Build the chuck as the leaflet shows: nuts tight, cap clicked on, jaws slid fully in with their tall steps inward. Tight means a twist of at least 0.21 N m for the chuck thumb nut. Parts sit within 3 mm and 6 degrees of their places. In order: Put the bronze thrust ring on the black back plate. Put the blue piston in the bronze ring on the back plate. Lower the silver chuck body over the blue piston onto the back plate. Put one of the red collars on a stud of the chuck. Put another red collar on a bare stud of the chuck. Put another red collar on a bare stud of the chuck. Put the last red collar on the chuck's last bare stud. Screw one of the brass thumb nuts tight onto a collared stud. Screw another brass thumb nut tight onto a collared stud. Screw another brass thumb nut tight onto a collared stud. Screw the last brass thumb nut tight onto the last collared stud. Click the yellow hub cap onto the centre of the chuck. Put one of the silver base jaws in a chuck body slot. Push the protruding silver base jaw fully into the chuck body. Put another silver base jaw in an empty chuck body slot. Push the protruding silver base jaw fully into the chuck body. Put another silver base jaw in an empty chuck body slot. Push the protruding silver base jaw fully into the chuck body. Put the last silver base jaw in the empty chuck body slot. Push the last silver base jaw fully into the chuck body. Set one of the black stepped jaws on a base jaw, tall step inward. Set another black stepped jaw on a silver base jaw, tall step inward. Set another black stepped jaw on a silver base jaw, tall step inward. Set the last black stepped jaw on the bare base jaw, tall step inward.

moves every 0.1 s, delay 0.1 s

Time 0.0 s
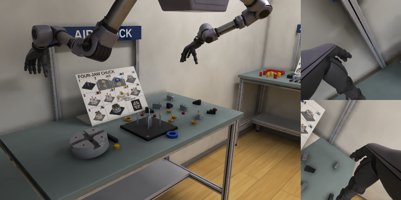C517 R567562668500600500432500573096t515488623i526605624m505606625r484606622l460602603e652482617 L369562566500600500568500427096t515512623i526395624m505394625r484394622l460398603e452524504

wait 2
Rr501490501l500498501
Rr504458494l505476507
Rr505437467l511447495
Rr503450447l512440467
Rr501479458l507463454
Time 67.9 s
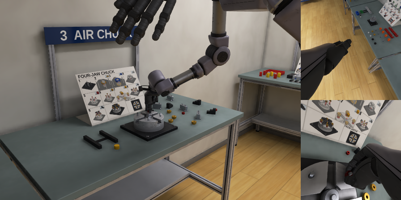C517 R503616585500600500478500597012t514531625i521557626m505557625r488543556l472540551e584536561 L506499385494587550564465569029t555396574i530357597m505346602r480356598l456380588e586505367

hold
Ri500501500m500501500
Rt500499500i500501500m500501500
Rt500497500i500503500m500503500
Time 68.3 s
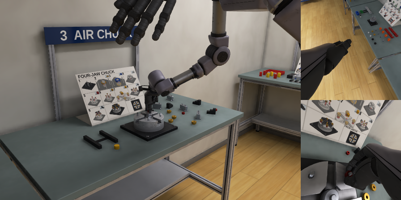C517 R503616585500600500478499597015t514529625i521559626m505559625r488543556l472540551e584536561 L506499385494587550564465569029t555396574i530357597m505346602r480356598l456380588e586505367

Rt500494500i501508500m500507500r500499503l500499502
Rt501490500i501511500m500510500r500498506l501498505
Rt501487499i501512500m500511500r500498507l501498506
Rt501489499r500499505l500499505
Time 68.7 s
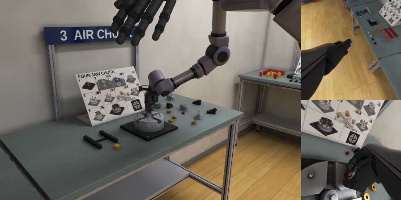C517 R503616585500600501478499597031t514522625i522568626m505567625r488541560l473538554e584536561 L506499385494587550564465569029t555396574i530357597m505346602r480356598l456380588e586505367

Rt501495499m500504500r500499504l500500503
Rt500502500l500500502
Rt500506501
R500497500
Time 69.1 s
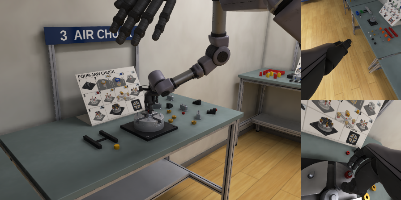C517 R503616585500600501478499597042t515516624i523574626m505573625r489540565l473538559e584536561 L506499385494587550564465569029t555396574i530357597m505346602r480356598l456379588e586505367

R500486500
R499476503500499500500 Ll500500499
R494482517500492500500
R490497533500485499500 Ll500500499
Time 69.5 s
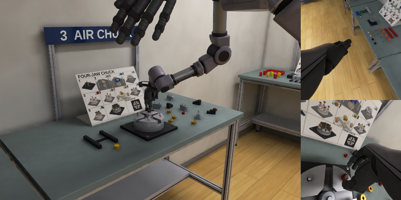C517 R502609586499600500476499597038t515520625i523574626m505573625r489540566l473538559e586536562 L506499385494587550564465569029t555396574i530357597m505346602r480356598l456380589e586505367

R486512546500479499500 Ll499497496
R484521551499477500500
R485524548499478500500
R486521544500479500500
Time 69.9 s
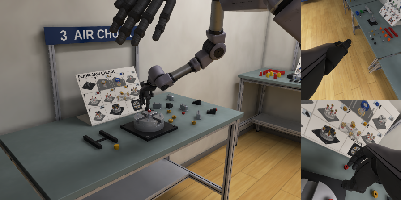C517 R496615604501600500449500586038t515520625i523574626m505573625r489540566l473538559e584531576 L506499385494587550564465569029t555396574i530357597m505346602r480356598l456381589e586505367

R489517535500483501500
R493511524500489501500
R497507511
R498502504500498500500
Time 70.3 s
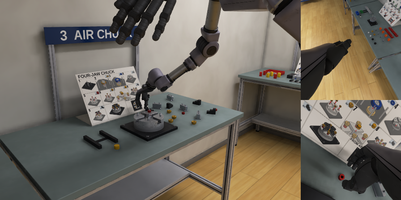C517 R492621617501600500432501573038t515520625i523574626m505573625r489540566l473538559e576529583 L506499385494587550564465569029t555396574i530357597m505346602r480356598l456380588e586505367

hold
hold
R501514500t500502500i500497500m500498500
R501527500501500501500t500505500i499494500m500495500
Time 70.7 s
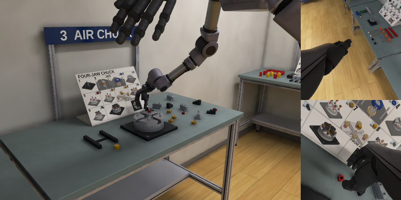C517 R492623618501600500432501573037t515521625i523573626m505573625r489540566l473538559e574529582 L506499385494587550564465569029t555396574i530357597m505346602r480356598l456380588e586505367

R500531499t500505500i499494500m500495500
R500526500500500501500t500505500i499493500m500495500
R500517500t500505500i499493500m500495500
Rt500505500i499493500m500495500
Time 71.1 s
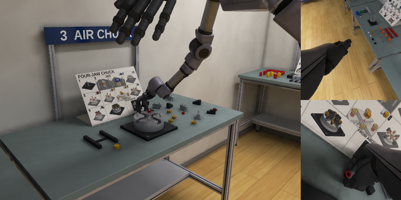C517 R492633617500600500432500573025t515526625i522566626m505567625r489540566l473538559e566532577 L506499385494587550564465569029t555396574i530357597m505346602r480356598l456380588e586505368

Rt500505500i499493500m500495500
Rt500507500i499493500m500495500
Rt500507499i499493499m500495500
Rt501509499i499493499m500495500
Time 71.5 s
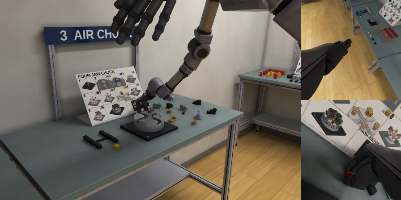C517 R492634617500600500431500573015t514527625i521556626m505560625r489540566l473538559e564532576 L506499385494587550564465569029t555396574i530357597m505346602r480356598l456380588e586505367

Rt501510499m500495500
Rt501505499m500494500
Rt501510497m500498498
Rt502515496i500497498m500497497r500501498l500500498
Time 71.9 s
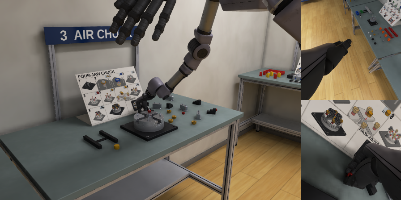C517 R492634617500600499432500573012t514527626i521552625m505556626r489540566l473538559e564532576 L506499385494587550564465569029t555396574i530357597m505346602r480356598l456380588e586505367

R502499500t502519495i500495498m500496497r500500497
R501488501r500500497l500500497
R500475498m500492497r500500497
R498468484t501507498m500496498r500500497l500500498
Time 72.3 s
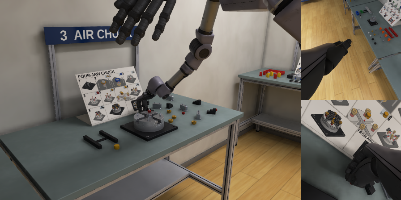C517 R492631617500600500432500573000t515540623i521550624m505554624r489540562l473538556e567532577 L506499385494587550564465569029t555396574i530357597m505346602r480356598l456380588e586505367

R496468466t501506498i500495498m500498499r500500497l500500498
R494472452t500497502i500500501m500502503r500500505l500500504
R494476446t500500502m500500503
R493479443t500501501m500499502
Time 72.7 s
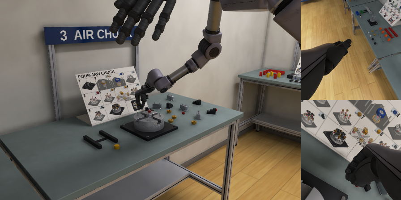C517 R490618603499600500432499573000t515538624i521551626m505552624r489540563l473538557e579531579 L506499385494587550564465569029t555396574i530357597m505346602r480356598l456380588e586505367

R493480443t500505500
R494483451t501505499i500498499m500498499
R496491472t501509497i500495498m500496498r500500498l500500498
Rt501507497i500496498r500500497
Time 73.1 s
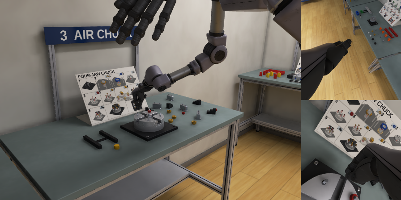C517 R488610581499600500432499573000t515541624i521551626m505550625r489540565l473538559e583535566 L506499385494587550564465569029t555396574i530357597m505346602r480356598l456379588e586505367

R500500501t501504499i500497499m500498500r500500497l500500497
Rm500499500r500500497 Ll500500499
Rl500500498
R501501503500496500500t501502499i500499499m500501499 Ll500500499
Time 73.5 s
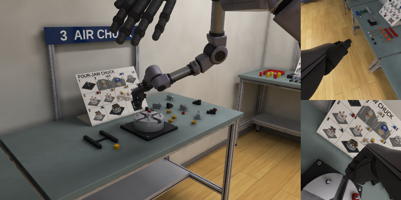C517 R488610581500600500432499573000t515541624i521551626m505550625r489540562l473538556e583535566 L506499385494587550564465569029t555396574i530357597m505346602r480356598l456380589e586505367

R504502508500490500500t500493500i501509501m500510501r500500502l500500501 Ll499497496
R509503515500483500500t500483500i502518500m500521501r500500504l500500503
R513504520500476500500t500480500i502520500m500519500r500500504l500500504
R514505523500471500500m500513499r500500503
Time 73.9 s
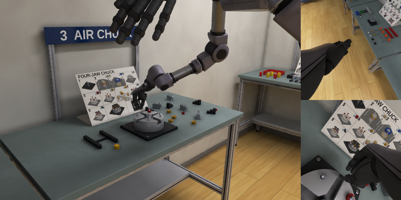C517 R490611585500600500420500560018t515530625i522563626m505564626r489540564l473538558e585533570 L506499385494587550564465569029t555396574i530357597m505346602r480356598l456380589e586505367

R515506525500468500500
R515506524499469500500m500503500
R515505523499471500500
R513504521500475500500
